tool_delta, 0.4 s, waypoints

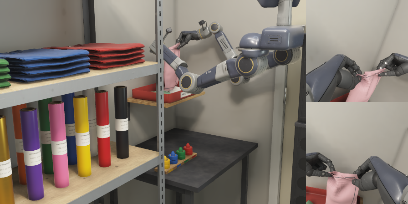R 138 179 2200, -65 75 -12, -62 -43 66, 0, tips 15 38 125, 23 50 125, 4 50 125, -10 43 56, -22 42 51. L 67 194 2135, 53 44 72, 63 36 -69, 0, tips 15 -42 122, 23 -55 124, 5 -53 124, -10 -43 56, -22 -41 51. Base. Camera 1490, 0 22 97, 100 2 0

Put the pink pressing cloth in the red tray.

R484379531512500508500t503526489i497488495m501490494r500500500l500500500 L461619516495500491500t503484492i498509496m500508496r500500500l500500500 B500500500
